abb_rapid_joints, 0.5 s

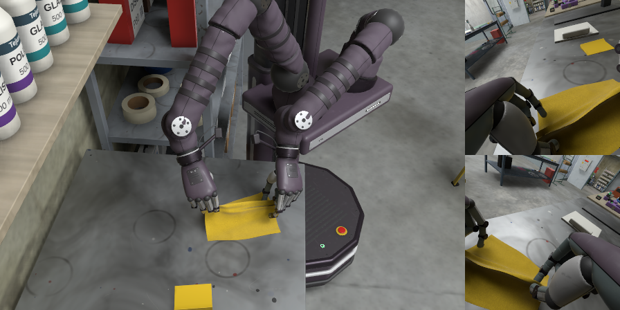R joints 86 3 9 108 46 45 -84, 228 -618 967, 8 19 -98, 92 -38 0, 0, tips 16 31 141, 15 46 142, 7 37 68, -9 35 60, -22 35 54. L joints -54 70 25 74 101 -40 -77, 292 -482 923, -13 -31 -94, -92 38 0, 24, tips 15 -14 140, 15 -70 141, 7 -35 80, -9 -32 70, -22 -31 62. Torso joints 541. Camera 886 -1092 1968, -55 45 -71, 63 77 0
T_ROB_R: MoveAbsJ [86.1,3.2,9.5,107.9,46.4,45.4,-84.1], vmax, fine, tool0;
T_ROB_R: g_MoveTo 0.0;
T_ROB_R: Set_thumb [15.5,31.4,140.7];
T_ROB_R: Set_index [15.3,46.3,142.0];
T_ROB_R: Set_middle [7.0,36.9,68.2];
T_ROB_R: Set_ring [-8.8,35.1,59.7];
T_ROB_R: Set_little [-22.4,34.8,53.8];
T_ROB_L: MoveAbsJ [-53.9,69.8,24.9,73.7,100.9,-40.1,-77.3], vmax, fine, tool0;
T_ROB_L: g_MoveTo 23.6;
T_ROB_L: Set_thumb [14.9,-14.0,139.8];
T_ROB_L: Set_index [15.4,-69.8,140.6];
T_ROB_L: Set_middle [6.9,-35.4,79.6];
T_ROB_L: Set_ring [-8.8,-32.0,70.3];
T_ROB_L: Set_little [-22.5,-31.4,62.4];
Set_torso [541.0];

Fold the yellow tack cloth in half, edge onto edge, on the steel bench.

T_ROB_R: MoveAbsJ [86.1,3.3,9.5,107.8,46.4,45.5,-84.1], vmax, fine, tool0;
T_ROB_R: Set_thumb [15.3,42.5,137.8];
T_ROB_R: Set_index [16.8,36.7,138.1];
T_ROB_R: Set_middle [6.9,36.9,68.0];
T_ROB_R: Set_ring [-8.8,34.7,60.0];
T_ROB_R: Set_little [-22.4,34.6,54.1];
T_ROB_L: MoveAbsJ [-54.0,70.9,24.4,73.2,100.2,-39.5,-76.6], vmax, fine, tool0;
T_ROB_L: g_MoveTo 24.1;
T_ROB_L: Set_thumb [15.0,-13.4,139.5];
T_ROB_L: Set_index [14.6,-69.7,140.5];
T_ROB_L: Set_middle [6.9,-35.2,79.5];
T_ROB_L: Set_ring [-8.8,-32.3,69.9];
T_ROB_L: Set_little [-22.5,-31.7,62.3];
